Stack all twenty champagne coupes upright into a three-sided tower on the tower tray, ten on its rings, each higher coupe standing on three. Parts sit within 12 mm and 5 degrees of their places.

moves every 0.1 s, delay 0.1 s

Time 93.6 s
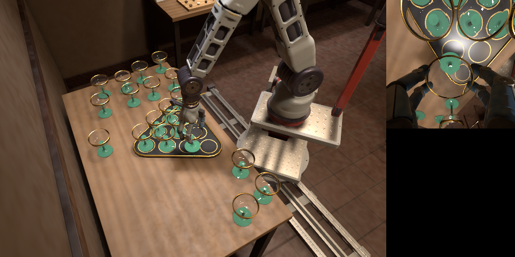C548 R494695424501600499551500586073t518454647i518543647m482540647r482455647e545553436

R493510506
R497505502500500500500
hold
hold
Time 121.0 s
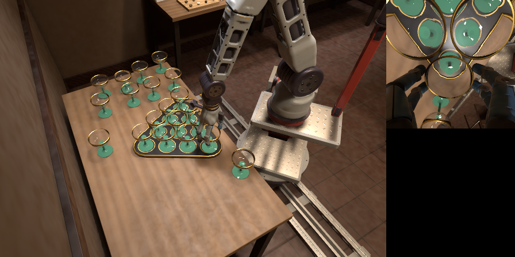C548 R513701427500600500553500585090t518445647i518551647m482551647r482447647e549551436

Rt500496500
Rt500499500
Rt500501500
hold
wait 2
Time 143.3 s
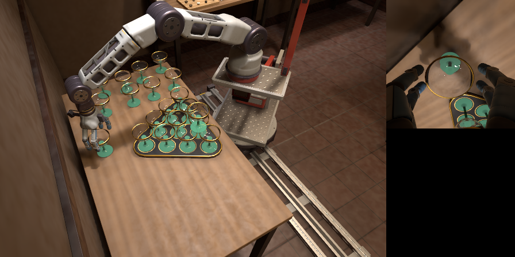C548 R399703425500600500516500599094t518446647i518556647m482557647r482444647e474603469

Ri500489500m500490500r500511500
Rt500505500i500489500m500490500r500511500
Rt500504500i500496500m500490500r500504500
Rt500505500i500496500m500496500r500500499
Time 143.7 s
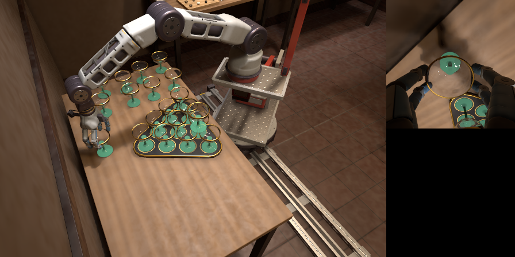C548 R399703425500600500516500599075t518454647i518544647m482545647r482455647e474603469

Rt500495500i500499500m500500499r500501500
Rt500499500i500493500m500495500r500507500
Rt500504500i500488499m500488499r500513500
Rt500508499i500485498m500486498r500516498
hold
R500499500m500488499
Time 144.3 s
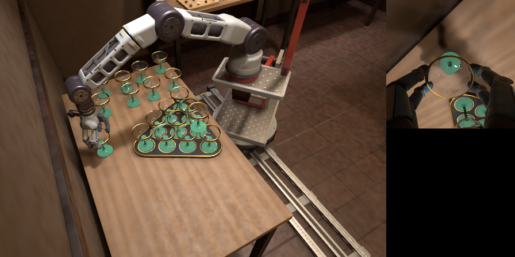C548 R399703425501600500516500599072t518454647i518541647m482542646r482456646e474603469

R500493499i500488499r500515499
R500486499
R500477500
R500469500
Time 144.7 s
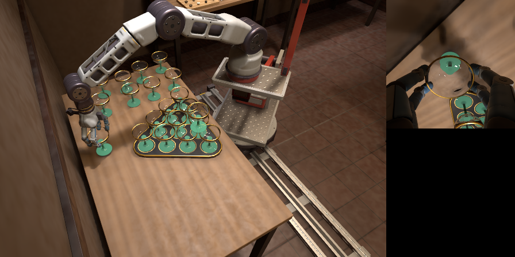C548 R399698425500600500516500599072t518454646i518541647m482542647r482456646e475601470

R500460500
R502455501
R508451502
R517453502
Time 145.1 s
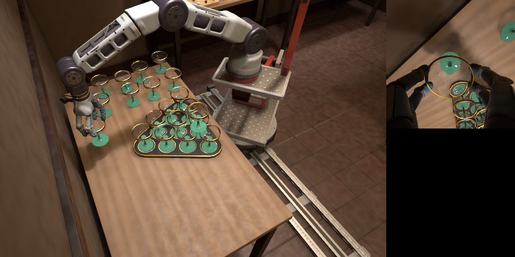C548 R401679426500600499517501599072t518454646i518541647m482542647r482456646e479592472

R532465504500499500500
R544479506501498500500
R550490507501497500500
R552497506500497499500
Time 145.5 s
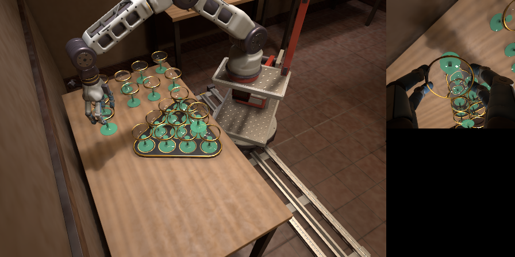C548 R417669428500600500514500599071t518454646i518541647m482542647r482456646e492574476

R553500507500497499500
R553501507500497499500
R553500508500497500500
R553499508500497500500
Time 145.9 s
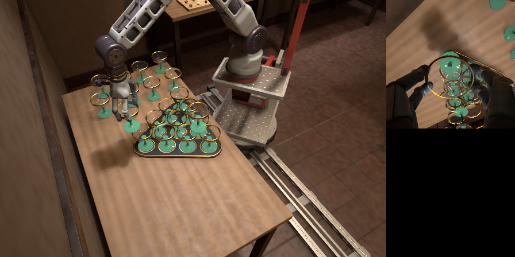C548 R437669430500600500510500599071t518454646i518541647m482542647r482456646e503564479

R552499507500497499500
R551500507500497499500
R550500507
R547500506501498499500
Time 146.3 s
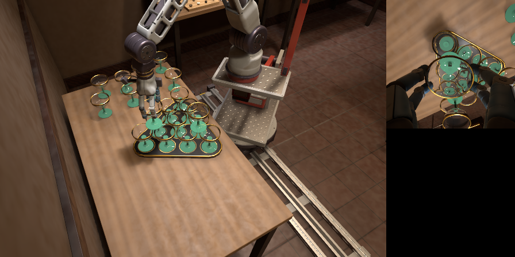C548 R462669434500600499506501600071t518454646i518541647m482542647r482456646e520553485

R539504504501498499500
R530509503500498500500
R519512501
R511511500
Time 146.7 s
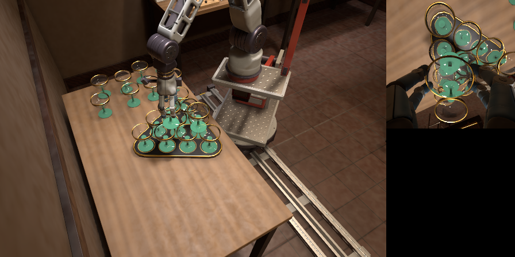C548 R476673435500600500503500600071t518454646i518541647m482542647r482456646e527550487

R504507499500500499500
hold
hold
hold
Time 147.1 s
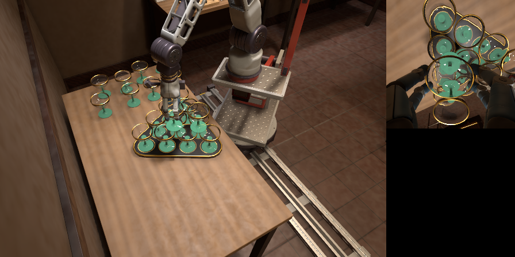C548 R477674435500600500503500600071t518454646i518541647m482542647r482456646e527550486

R502501501
R504502501
R504503501
R503503500
R502503500
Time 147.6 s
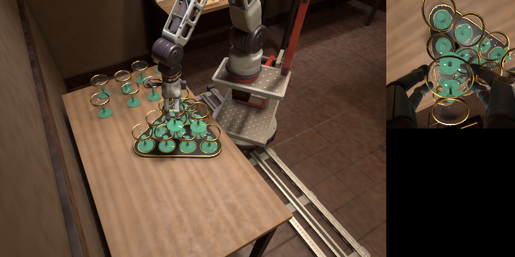C548 R478675435500600500503500600071t518454646i518541647m482542647r482456646e527550486

R501502500
R500501500
hold
hold
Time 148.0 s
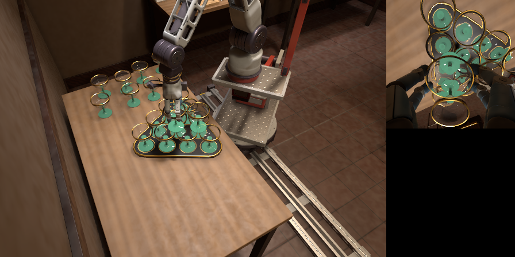C548 R478677435501600500503500600072t518454646i518542647m482542647r482456646e527550486

R500500500t500504500i500491499m500491499r500511499
Rt500501500i500497500m500497500r500504500
Rt500499500i500501500m500501500r500499500
hold
Rt500499500i500501500m500501500r500499500
Rt500499500m500501500
Rt500497500i500503500m500503500r500497500
Rt500494500i500509500m500508500r500494500
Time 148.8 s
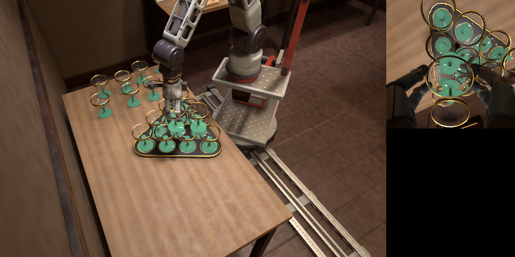C548 R478677435501600500503500600075t518452646i518544647m482544647r482454646e527550486

Rt500491500i500512500m500511500r500491500
Rt500490500i500513500m500512500r500490500
Rm500509500r500492500
Rt500498500r500495500
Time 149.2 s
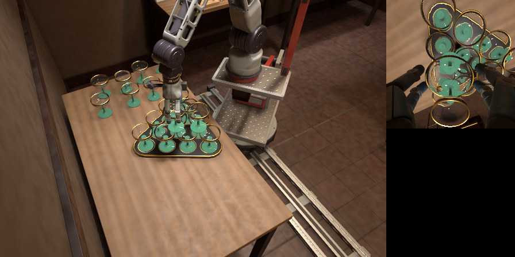C548 R478676435500600500503500600097t519442647i518555647m482555647r482445647e527550486

hold
hold
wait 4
R500490500
R499480501
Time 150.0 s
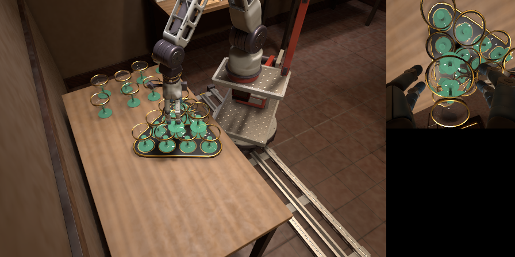C548 R478675435501600500503500600103t519440647i518559647m482560647r482440647e527550487

R494474504500498500500
R487476507500495500500
R474486514500490500500
R461500520500487500500
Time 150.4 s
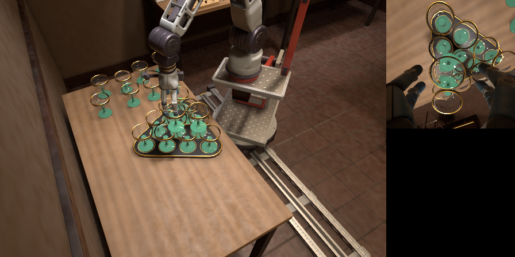C548 R473666439500600499495501600103t519440647i518559647m482560647r482440647e529548491

R455508523500485500500
R455509523500484500500
R455509524501484500500
R455509525501484501500
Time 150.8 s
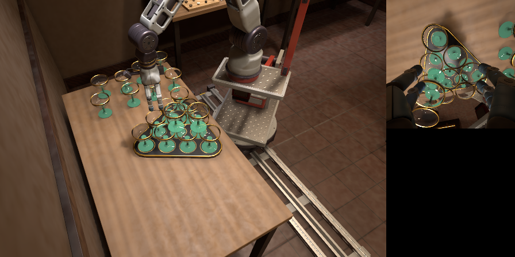C548 R453669449501600500473501596103t519440647i518559647m482560647r482440647e517552491

R455509524500484501500
R455508523500484501500
R455508523500484500500
R456508523500484500500
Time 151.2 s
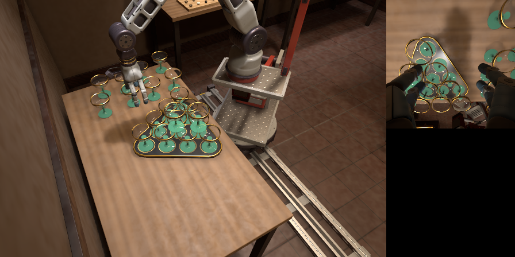C548 R434673459501600500450501587103t519440647i518559647m482560647r482440647e505558493

R455510523500484501500
R456510524500484501500
R455510524500484501500
R455509524500484501500
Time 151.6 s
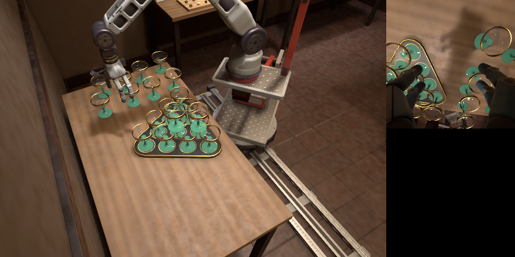C548 R417676468501600500433501575103t519440647i518559647m482560647r482440647e495564495

R456508524500484500500
R457508524500484500500
R459513523500485501500
R463518520500487501500
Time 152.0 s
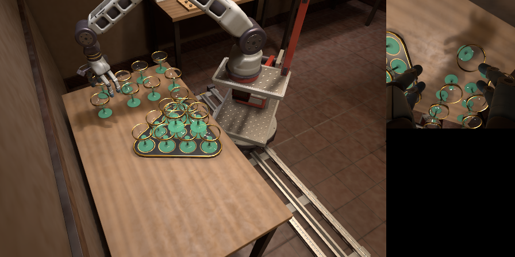C548 R396681479501600500416501554103t519440647i518559647m482560647r482440647e479578499

R472526515500491501500
R482531510500494501500
R491529505
R496522503500498500500
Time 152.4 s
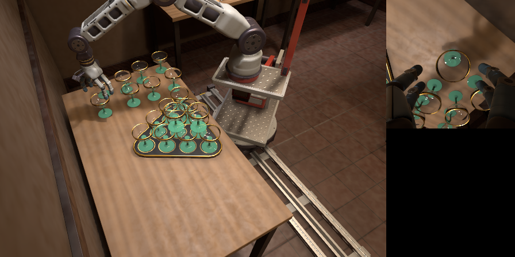C548 R387693484501600500411501546103t519440647i518559647m482560647r482440647e470589501

R499512501
hold
R500500500
hold
R500501500
R499508499
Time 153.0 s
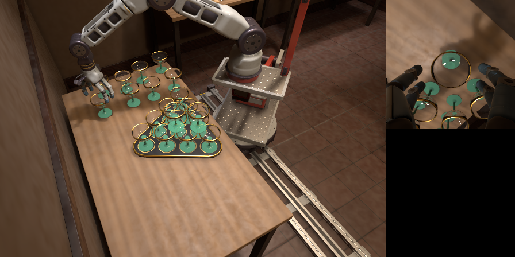C548 R387696484501600500411501545103t519440647i518559647m482560647r482440647e469590501

R497515498500500501500
R498517499
R499514500
R500509500
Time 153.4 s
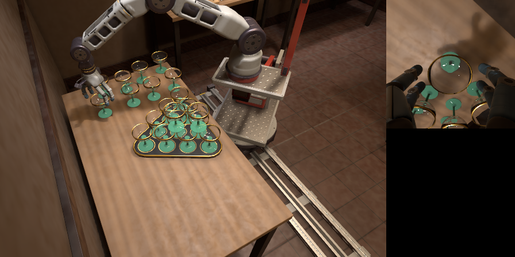C548 R386701484500600500411500545103t519440647i518559647m482560647r482440647e467594500

hold
hold
Rt500505500i500499500m500499500r500501500
Rt500508500i500496500m500496500r500505500
Rt500511500i500492500m500492500r500508500
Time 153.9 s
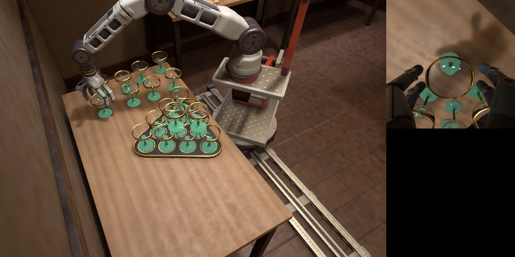C548 R386703484500600500411500545097t519445647i518558647m482558647r482442647e467594500

Rt500509500i500490500m500490500r500510500
Ri500489500m500489500r500511500
Rt500503500i500489500m500489500r500511500
Rt500503500i500495500m500496500r500505500
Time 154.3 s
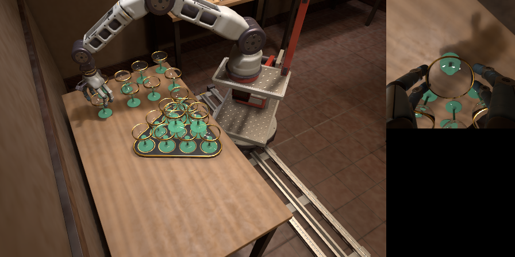C548 R386703484500600500411500545075t518454647i518546647m482546647r482454647e467594500

Rt500505500i500501500m500495500r500499500
Rt500496500i500497500m500497500r500504500
Rt500499500i500490499m500491499r500510499
Rt500504500i500484499m500487499r500515499
Rt500506500i500485499m500486499r500516499
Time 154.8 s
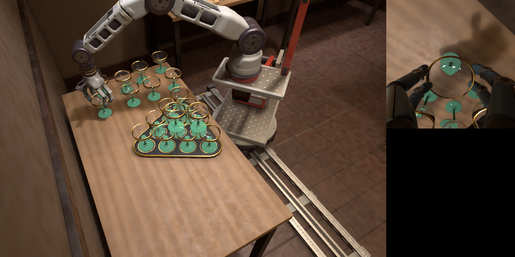C548 R386703484500600500411500545072t519454647i518543647m482541647r482455647e467594500

Rm500488499
Ri500487499
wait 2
R500493500
R500486500
R500478500
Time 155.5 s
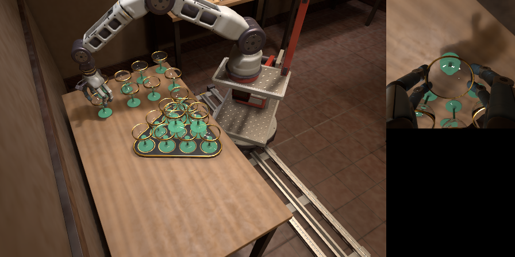C548 R386701484500600500411500545072t519454647i518542647m482540647r482455647e467594500

R500471499
R501461499
R505457499
R515456498500499500500
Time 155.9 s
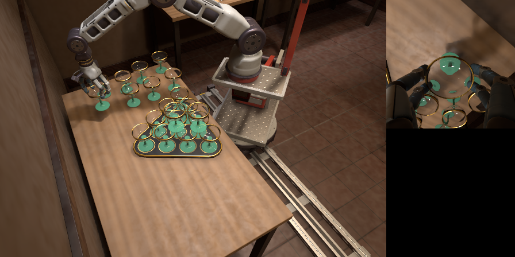C548 R387685483500600500411500545072t519454647i518542647m482540647r482455647e473585501

R527460496500497500500
R540470494500495499500
R547480492501495499500
R550486491501495500500
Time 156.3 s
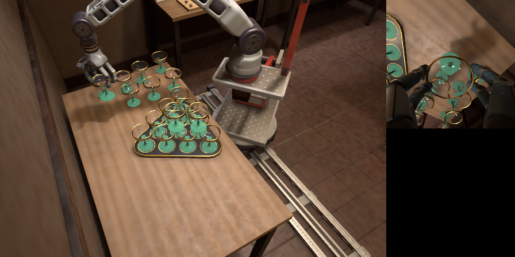C548 R402672481500600500408500539072t519454647i518542647m482540647r482455647e486570501

R550488491500494500500
R550491492500494499500
R551493493500494499500
R552496494500494499500
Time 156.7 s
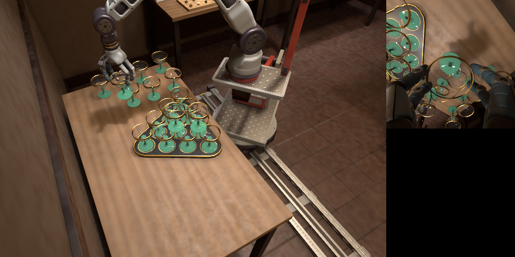C548 R424668477499600500405499531072t519454647i518542647m482540647r482455647e502557501

R552498495500494499500
R552500495500493499500
R552500495500493499500
R552501495500493499500
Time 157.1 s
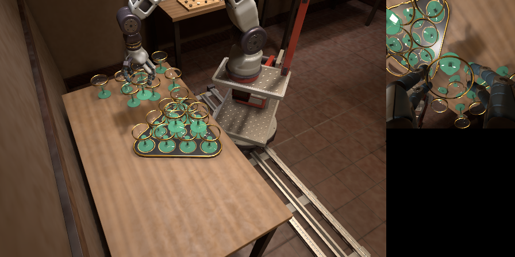C548 R444668475500600500403500523072t519454647i518542647m482540647r482455647e514551502

R552500495500493500500
R552500495500494500500
R552500494500494499500
R550500490500494499500
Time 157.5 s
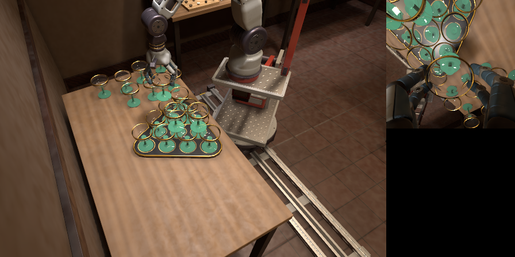C548 R469669473499600500401499512072t519454647i518542647m482540647r482455647e533544506

R548500485500494499500
R541501476499495499500
R533503470499496499500
R522507471
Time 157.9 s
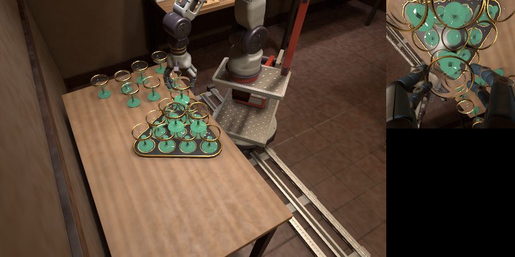C548 R485669465500600500400500505072t519454647i518542647m482540647r482455647e541542507

R514511477500499499500
R506513484
R501511490
R499507495
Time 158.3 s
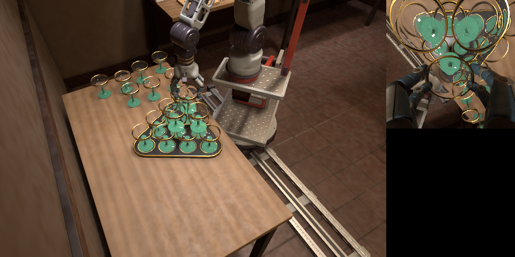C548 R490674456500600501400500504072t519454647i518542647m482540647r482455647e539543501

hold
hold
hold
R499501499
R498502498
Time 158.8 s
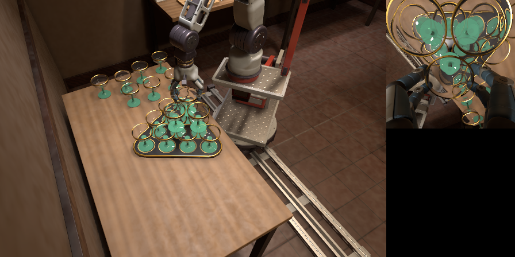C548 R490675456500600500400500504072t519454647i518542647m482540647r482455647e538544500

R498503498
R499503498
R500503499
R500502500
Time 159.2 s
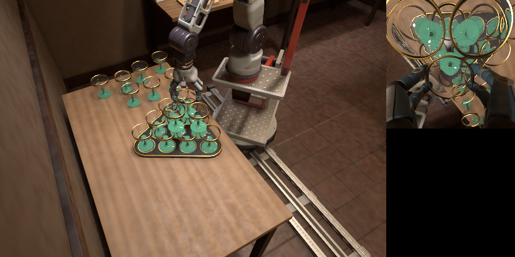C548 R490676455501600500400501504072t519454647i518542647m482540647r482455647e537544499

R500501500
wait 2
Rt500503500i500494500m500495500r500508500
Rt500499500i500499500m500499500r500500501
Ri500501500m500501500r500499500
hold
Rt500499500i500501500m500501500r500500499
Ri500501500m500501500r500499500
